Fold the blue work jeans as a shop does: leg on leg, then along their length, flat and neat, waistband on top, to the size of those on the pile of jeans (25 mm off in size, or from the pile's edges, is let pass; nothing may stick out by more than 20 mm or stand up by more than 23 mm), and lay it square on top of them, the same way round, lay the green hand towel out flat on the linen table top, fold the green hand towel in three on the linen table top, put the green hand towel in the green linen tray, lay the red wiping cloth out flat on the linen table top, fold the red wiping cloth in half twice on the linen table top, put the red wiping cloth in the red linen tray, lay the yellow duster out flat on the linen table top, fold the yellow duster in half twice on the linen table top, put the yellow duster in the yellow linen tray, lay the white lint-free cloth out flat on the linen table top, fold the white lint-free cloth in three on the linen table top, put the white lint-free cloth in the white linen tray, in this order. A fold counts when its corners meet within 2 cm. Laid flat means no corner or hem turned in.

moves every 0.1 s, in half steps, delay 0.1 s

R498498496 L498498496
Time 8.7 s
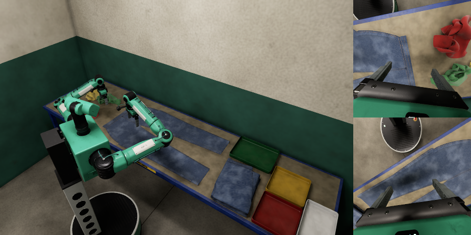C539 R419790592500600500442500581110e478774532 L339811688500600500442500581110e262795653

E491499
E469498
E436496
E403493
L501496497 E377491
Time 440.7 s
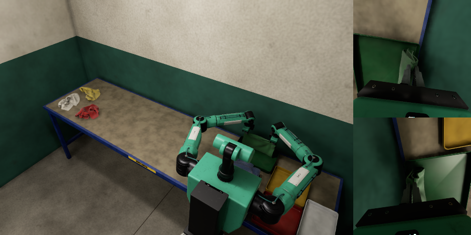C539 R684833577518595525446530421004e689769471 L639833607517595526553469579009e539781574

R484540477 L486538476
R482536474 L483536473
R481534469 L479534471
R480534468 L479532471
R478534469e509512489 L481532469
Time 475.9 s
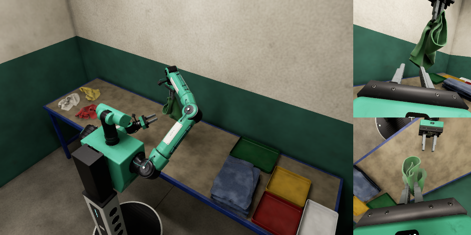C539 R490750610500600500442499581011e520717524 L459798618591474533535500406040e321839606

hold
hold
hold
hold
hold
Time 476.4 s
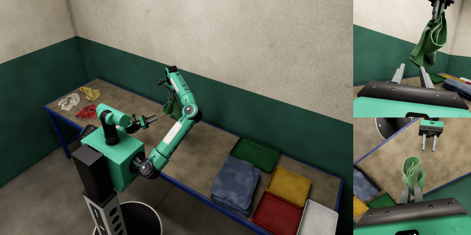C539 R490750610500600500442499581011e520717524 L459798618591474533535500406040e321839606

hold
hold
hold
hold
hold
hold
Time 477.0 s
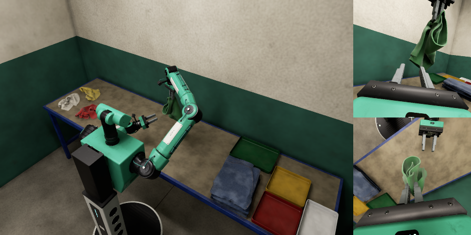C539 R490750610500600500442499581011e520717524 L459798618591474533535500406040e321839606

hold
hold
hold
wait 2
L503498498503496501503
L505496497504490499500
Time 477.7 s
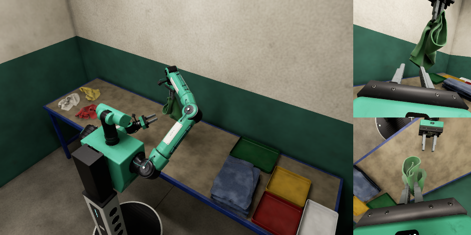C539 R490750610500600500442499581011e520717524 L459798618591474533535500406040e321839606

L508494494509486499494
L510494493512482499493
L511494495511480502500
L511494495511480502500
L510492493512482499500
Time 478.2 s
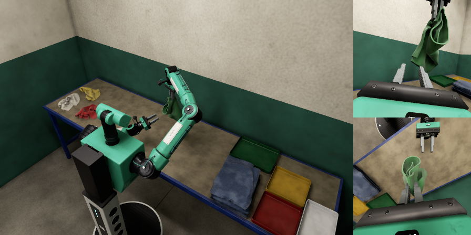C539 R490750610500600500442499581011e520717524 L461797618586472542545506411036e327844605

L508492494512482499500
L508492494510482500503
L508494494510480500497
L508494494512480499500
L508492494513482501500
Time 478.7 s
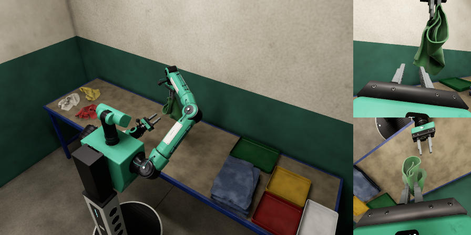C539 R490750610500600500442499581011e520717524 L463795617577467555562516423033e337851601

L508492494513482501500
L509492496510482500497
L509494496510482500507
L508492497512482499500
L514488500510484500500
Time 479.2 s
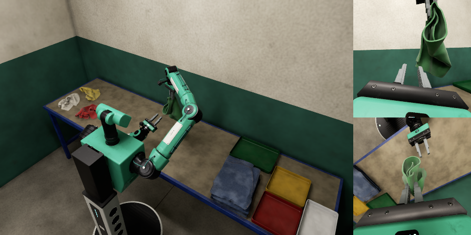C539 R490750609500600500442499581011e520717524 L466794616567461563574524437030e347856596

L524484503506488501500
L534480511
L540480516
L535482515502500499500e537486518
L524486510
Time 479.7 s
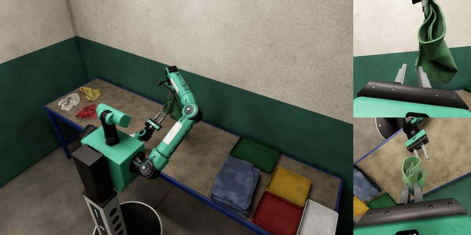C539 R490750609500600500442499581011e520717524 L473790619561458567579527445030e359856596

L511492505
hold
hold
hold
hold
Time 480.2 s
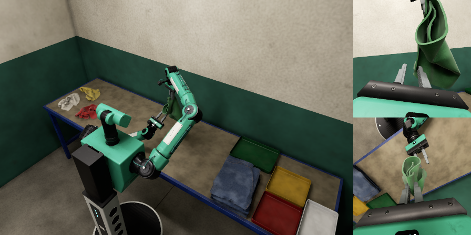C539 R490750609500600500442499581011e520717524 L477788621561457567579527445030e362855598

hold
hold
L497500499
hold
L499498498
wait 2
Le499488516
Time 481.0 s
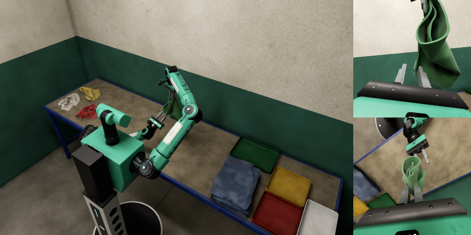C539 R490750609500600500442499581011e520717524 L477789621561457567579527445030e362855598

Le494468541
Le491454557
L499498498e493446561
Le496444558
Le498448550
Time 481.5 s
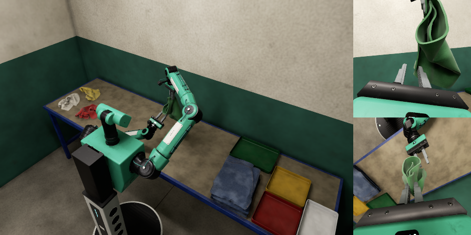C539 R490750610500600500442499581011e520717524 L477789621561457567579527445030e360846608

hold
hold
hold
hold
L507494503
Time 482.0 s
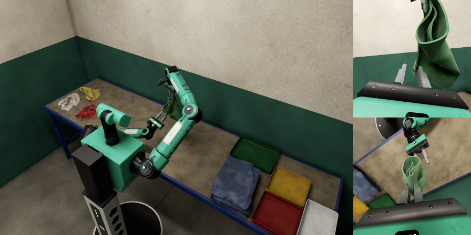C539 R490750609500600500442499581011e520717524 L477789621561457567579527445030e360840615

L513490508
L514486510e513486513
L514488510499502503500
L510490510
L504492512500500500500
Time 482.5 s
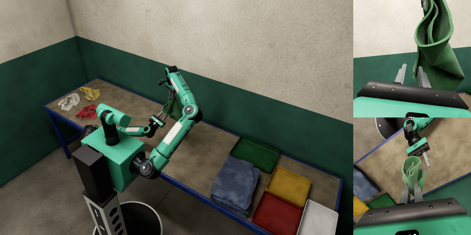C539 R490750610500600500442499581011e520717524 L480786624562458566578528444030e363837617

L504492512
L504490512
L504490512
L501492512
L500494507
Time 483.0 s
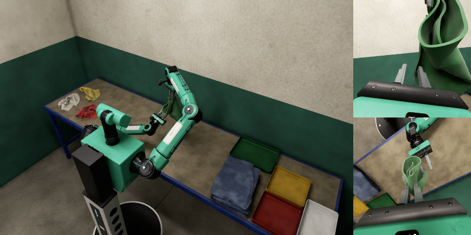C539 R490750609500600500442499581011e520717524 L481785627562458566578527444030e363836618

hold
hold
hold
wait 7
L501498497500500500493
L503498498500500500488
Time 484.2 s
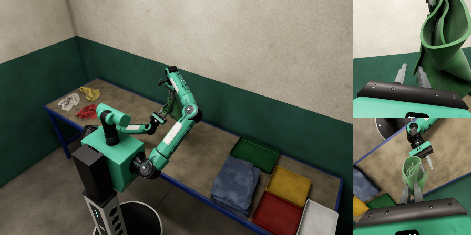C539 R490750609500600500442499581011e520717524 L481784628562458566578527444030e363835618

L503496498
L503496498500500500493
L503498498
L504498499500500500497
hold
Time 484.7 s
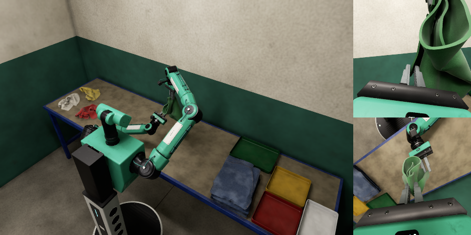C539 R490750609500600500442499581011e520717524 L482784628562458567578527444011e364835618

L502496499500500500495
L503496498
L503498498
hold
hold
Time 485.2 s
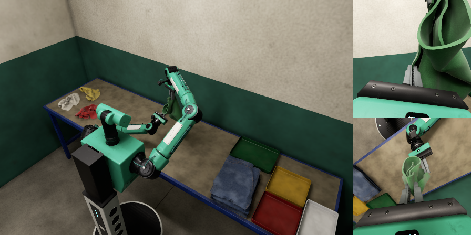C539 R490750609500600500442499581011e520717524 L483784628562458567579527444002e365835618

hold
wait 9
Le504524481
L501496497e508550456
Le512562440
Le515562437
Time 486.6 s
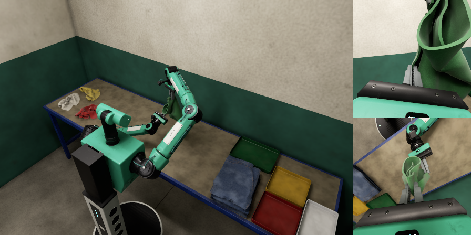C539 R490750610500600500442499581011e520717524 L484784629562459567578527444002e366840613

Le517558433
Le520554430
L499498498500500500500
hold
hold
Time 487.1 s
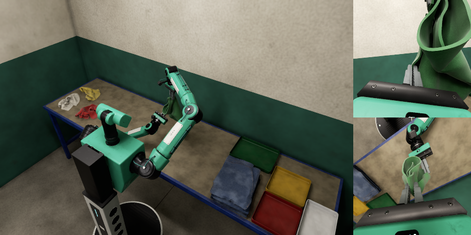C539 R490750609500600501442499581011e520717524 L484783628562458566578528444002e368850604

hold
hold
hold
hold
hold
R498490497e499496506 L499490498e502494499
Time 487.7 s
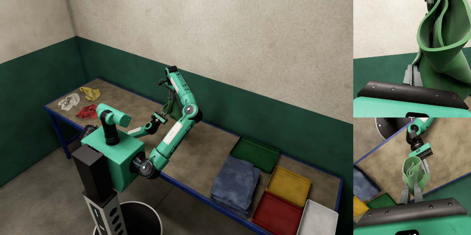C539 R490750609500600500442499581011e520717524 L484783629562458567578528444002e368849604

R499478498e499482506 L499478498e501480497
R499464498e499468506 L498464497e500464500
R498452497e498460504 L498452497e501456502
R498446497e496458505 L498446497e505454504
R501446497e496458505 L499446498e505454504
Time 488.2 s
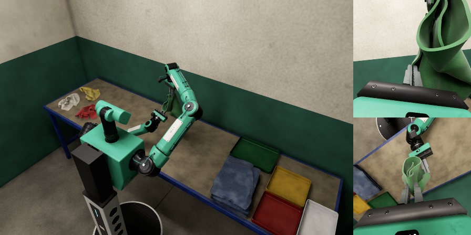C539 R490743609500600500442499581011e520710524 L484776629562458566578528444002e368843604

R501456497e498462504 L499454498e503458501
R499460498e499464506 L499460498e500460500
R498460497e499464506 L499460498e500460500
R498458497e499462506 L499458498e500458500
R498458497e499462506 L498458497e500458500
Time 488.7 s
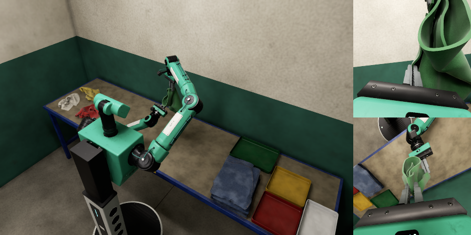C539 R490731610500600500442499581011e520699524 L484764629562458567578528444002e369831604

R499460498e499462506 L499460496e500458500
R499470498e502466503 L499470498e496462498
R498484497e502482503 L499484498e498478497
hold
hold
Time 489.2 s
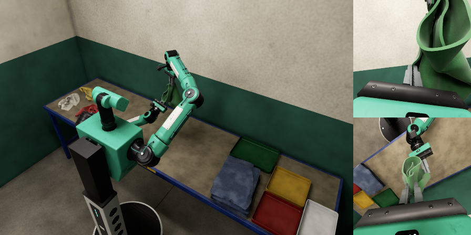C539 R490723609500600501442499581011e520689523 L483756629562458567578528445002e368822604

hold
hold
hold
hold
R501498497
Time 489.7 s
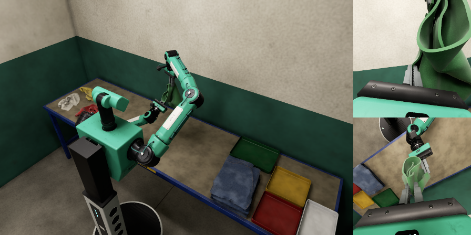C539 R490723609500600500442499581011e520689523 L484756629562458567578528445002e368822604

R502498496 L496496498507506500500
R503500493500498500500 L493492500513510498500
R503502491500496500500 L488488501519514499500
R505502489500496500500 L484488499523518499500
R505500489500496500500 L483488497526520499500
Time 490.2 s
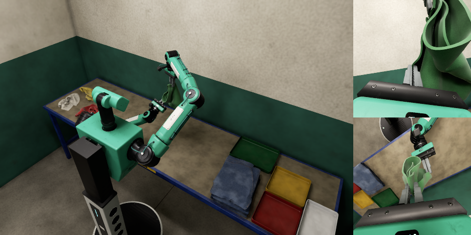C539 R491723609500600500441499581011e521690523 L482755629566453559575532442002e363821606

R505500489500496500500 L484488499526520499500
R508502490500496500500 L484486499525520497500
R509502489500494500500 L484488499525520497500e465486512
R506502488 L485488496526518499500
R506504488499496498500 L485486496526518499500
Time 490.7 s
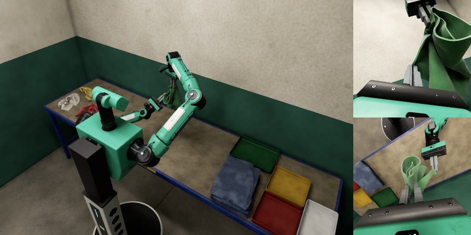C539 R493724607499600500437500578011e524691521 L478752629573440533565545438002e351817610

R506504488499496498500 L487488495524518503500
R508504490500494500500 L487488495525518507500
R506504488502494499500 L487488495525518512500
R506504488502494499500 L487486495525516512500
R506504488500494500500 L488486494525516515500
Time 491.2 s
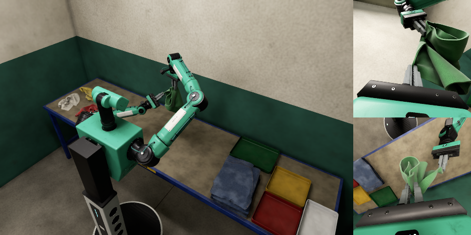C539 R495726605500600500434500575011e526692519 L475750629578438510554559440002e340801621

R506506488 L488486494525516515500
R506506488500496500500 L488486496525514515500
R508506490501494502500 L488488494525514515500
R505506489501494502500 L489488491525514515500
R506506488500494500500 L490486492524514517500
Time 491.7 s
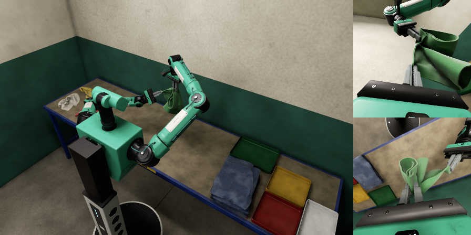C539 R497728602500600500430500572011e529693517 L471747628586451483536579451002e331777631

R506508488500494500500 L490486492522508521500
R506510488500494500500 L492488491520502522500
R506510488500494500500 L492488491521500524500
R505510489502494499500 L492486491520500525500
R505512489502494499500e505504494 L493486490520500525500e490406500
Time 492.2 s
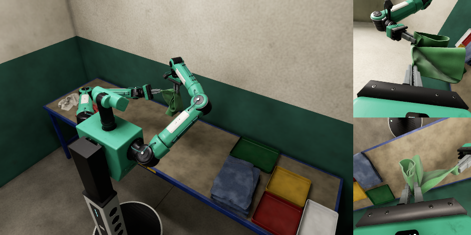C539 R498731600500600500427500568011e531695515 L469744627591470471519592465002e326755634

R505512489500494500500 L493486490521500524500e495396496
R505510489500494500500 L493486490521500524500e496390491
R505512489500496500500 L494488487520500525500e501390484
R505512489500496500500 L495488489517494525500e501396480
R505512489500494500500 L496486491515488526500e501396473
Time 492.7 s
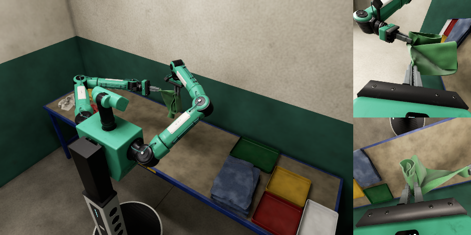C539 R500735598500600500424500564011e533696513 L467741625595499468495599484002e323729632

R505512489500494500500 L495484489514484524500e505392468
R503514491500494500500 L495486486514482524500e510388459
R503514491500494500500 L496486488514482524500e518386451
R503516491500494500500 L498488489513482523500e525386444
R504514492500494500500 L498486489513482523500e531386435
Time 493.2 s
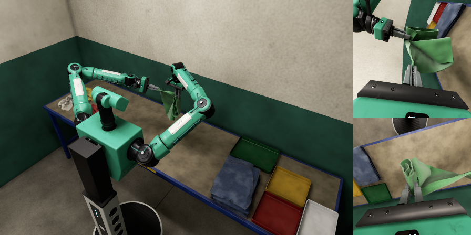C539 R500739597500600500420500560011e535698511 L466738623596524483475597494002e323701622

R504512492 L496488488513484523500e534394430
R503510493500496500500 L498490489512486518500e532418441
R501506494 L499492491508488512500e526448460
L498496494505494507500
R499500498
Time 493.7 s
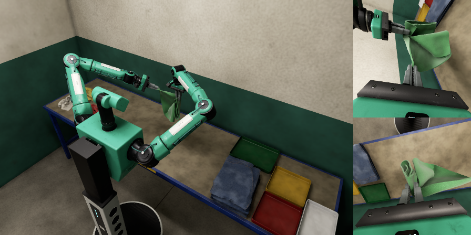C539 R502742595500600500418500557011e537700511 L465735621591540500460591499002e329677607

hold
hold
hold
hold
R499498496
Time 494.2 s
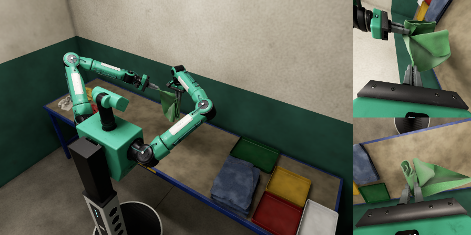C539 R501742596500600499418500557011e537700511 L465735621591542501458591500002e330676605

R499498496
R499498496
hold
hold
hold
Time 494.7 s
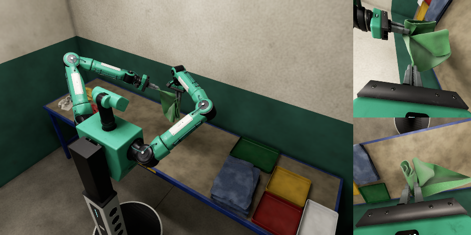C539 R501742595500600500418500557011e537700510 L465735621591541501459591500002e330676605

R496498498502498499515
R494496499
R494496502500500500500
R492498503500500500514
R492498503
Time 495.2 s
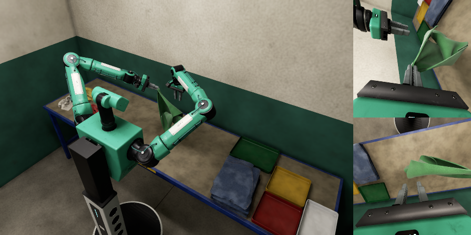C539 R501742596500600500418500557036e537700511 L465735621591542501458591500002e330676605

R493496500
hold
hold
hold
hold
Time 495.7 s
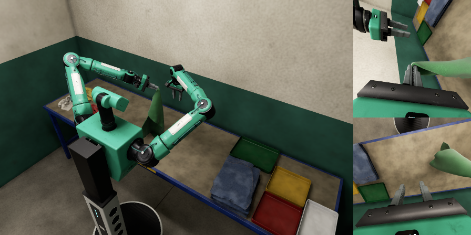C539 R499742596501600500418500557040e536700512 L465735621591542501458591500002e330676605

hold
hold
R499498498
R500500500
hold
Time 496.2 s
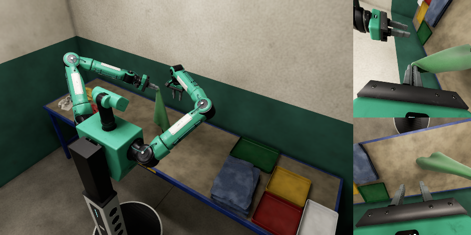C539 R499742597501600500418500557040e536700512 L465735621591542501458591500002e330676605

hold
hold
R505494487504494502500
R513490474509486503500
R522486461515478504500
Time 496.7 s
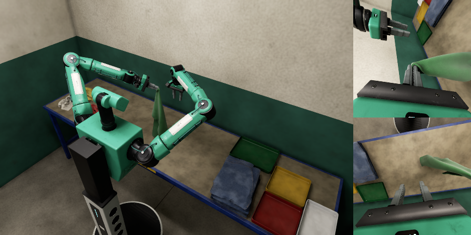C539 R500741596500600502416499554040e537700511 L465735621591541500459591500002e330676605

R525484456516474506500
R524490457517472508500
R520498462518472505500e534526440
R513506467517472503500e529524446
R507512468516470501503
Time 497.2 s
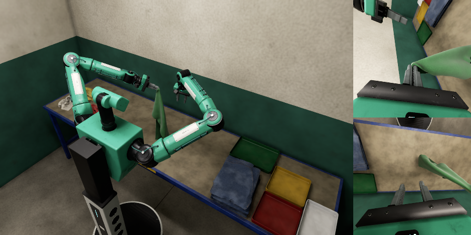C539 R506740586493599516406488533040e547706495 L465735621591542501458591500002e330676605

R504522471516470499500
R502528472516470499495
R501530470514470500500
R501530470514470500500
R501528470517470500500
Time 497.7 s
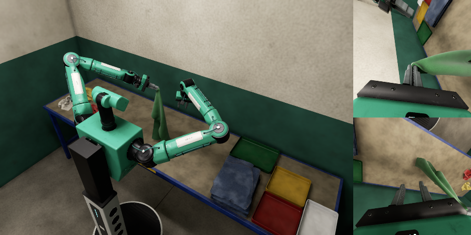C539 R508747578486595528401486500038e553715482 L465735621591542501458591500002e330676606

R501528470517472500500
R501530470514472500500
R500530471514470500500
R500530471516470499503
R501528473516472499500e503530454
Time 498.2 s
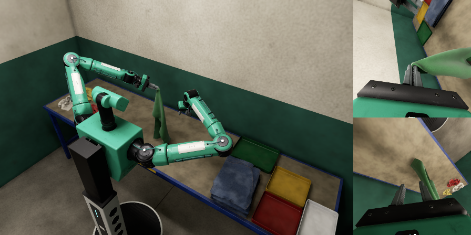C539 R508754571478591537404488474038e557726468 L465735621591542501458591500002e330676606

R499522477513476501496e501522463
R498514482508482502500
R499506491504492499500
hold
hold
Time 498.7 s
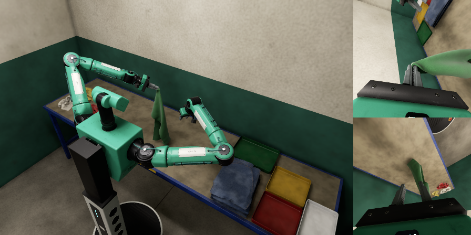C539 R509760566471587541411492455036e558732459 L465735621591542501458591500002e330676606

hold
hold
hold
hold
hold
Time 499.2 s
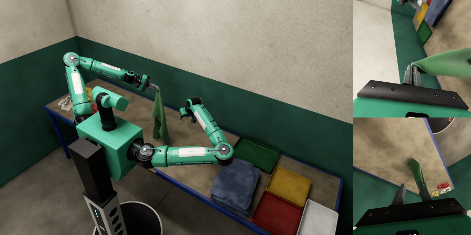C539 R509760566471587541411492456036e558732459 L465735621591542501458591500002e330676606

R496500501
hold
hold
hold
hold
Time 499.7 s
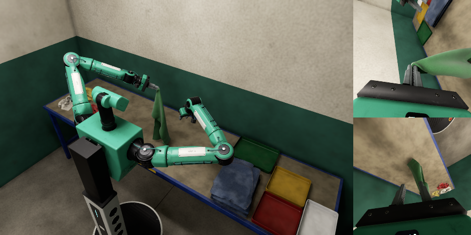C539 R509760566471587541411491456036e558732459 L465735621591542501458591500002e330676606

hold
hold
hold
hold
hold
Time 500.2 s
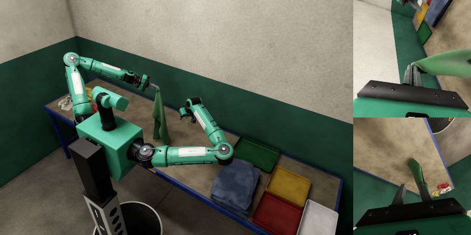C539 R509760566471587541411491456036e558732459 L465735621591542501458591500002e330676606

hold
hold
hold
hold
hold
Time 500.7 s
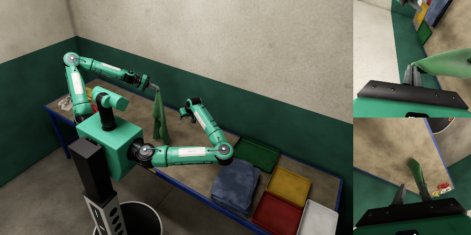C539 R509760566471587541411491456036e558732459 L465735621591542501458591500002e330676606

hold
hold
hold
hold
hold
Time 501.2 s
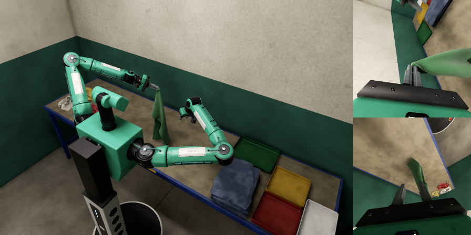C539 R509760566471587541411491456036e558732459 L465735621591542501458591500002e330676606

hold
hold
hold
hold
hold
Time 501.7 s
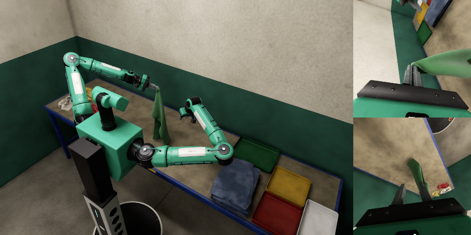C539 R509760566471587541411491456036e558732459 L465735621591542501458591500002e330676606

hold
hold
L498496501509500499500
L499492506517502500500
L500490507526502499500
L504488509532502497500
